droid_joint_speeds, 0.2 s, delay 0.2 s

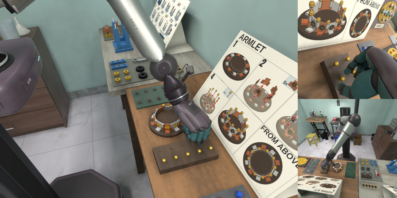R joints -25 74 -40 97 24 4 43, 551 -141 39, -9 -7 -99, 59 -81 0, 11, tips 15 29 124, 15 65 125, 7 44 74, -10 40 66, -21 39 60. Torso joints 808. Base. Camera 357 -486 525, 15 75 -64, 97 -24 -7

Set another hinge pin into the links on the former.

[0.01, 0.01, 0.01, 0.00, 0.00, -0.01, 0.00, 0.95, -0.003, 0.020, -0.004, 0.004, -0.026, 0.000, 0.000, 0.000, 0.000, 0.000, 0.000, 0.000, 0.000, 0.000, 0.000, 0.000, 0.000, 0.000, 0.00]
